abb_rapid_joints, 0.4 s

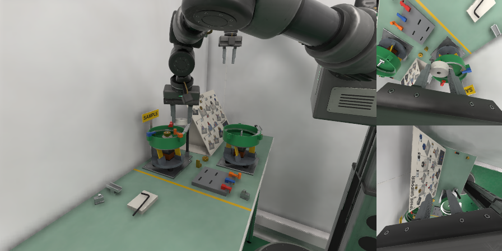R joints 138 16 -123 90 -73 46 37, 532 -180 442, 0 0 -100, -87 -50 0, 36. L joints 112 55 -112 114 -61 9 -90, 519 305 250, 20 -30 -93, 87 49 3, 42. Torso joints 829. Base. Camera 179 844 442, 47 -82 -32, -86 -51 1
T_ROB_R: MoveAbsJ [138.0,15.7,-123.3,90.1,-73.5,45.8,37.3], vmax, fine, tool0;
T_ROB_R: g_MoveTo 35.9;
T_ROB_L: MoveAbsJ [111.9,55.4,-111.6,113.8,-60.9,9.1,-90.4], vmax, fine, tool0;
T_ROB_L: g_MoveTo 42.1;
Set_torso [829.0];
Set_base [0.0,0.0,0.0];

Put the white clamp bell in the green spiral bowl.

T_ROB_R: MoveAbsJ [137.9,15.8,-123.3,90.1,-73.4,45.6,37.3], vmax, fine, tool0;
T_ROB_L: MoveAbsJ [111.5,48.7,-110.3,126.5,-57.5,12.3,-93.8], vmax, fine, tool0;
T_ROB_L: g_MoveTo 32.2;
Set_torso [829.9];
Set_base [0.1,0.0,0.0];
